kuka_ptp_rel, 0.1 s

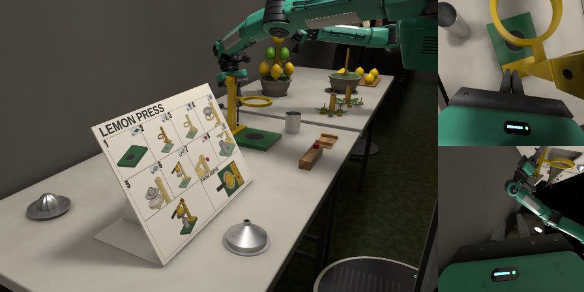R joints 14 60 -15 102 -35 45 75, 594 -313 339, 46 89 -1, -81 42 -41, 26. L joints 81 -13 -121 31 -65 93 9, 646 -28 113, -37 23 -90, 53 85 0, 5. Torso joints 800. Base. Camera 158 1221 500, 38 -84 -39, -91 -41 0

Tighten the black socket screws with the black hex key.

L: PTP_REL {A1 -0.31, A2 -0.27, A3 -0.07, A4 -0.67, A5 -0.08, A6 0.03, A7 -0.30}
L: GRIP(0.0)
